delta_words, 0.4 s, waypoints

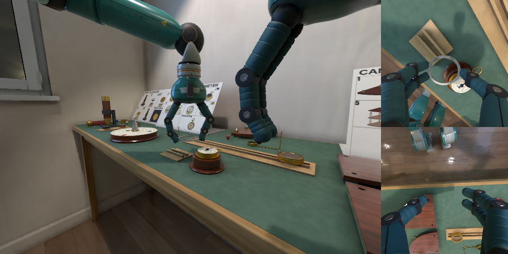R 104 21 111, 0 100 0, -74 0 67, 63, tips 0 -40 145, 12 39 146, -12 39 147. L -5 86 370, 0 100 0, 100 0 9, 53, tips 0 36 145, 12 -35 146, -12 -34 147. Base. Camera 154, 0 17 99, 100 0 0

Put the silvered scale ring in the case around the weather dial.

R right 0 open 1t500499500i500501500m500500500 L right 32 down 1 near 27 cw 33 close 15t500495499i500504499m500503500
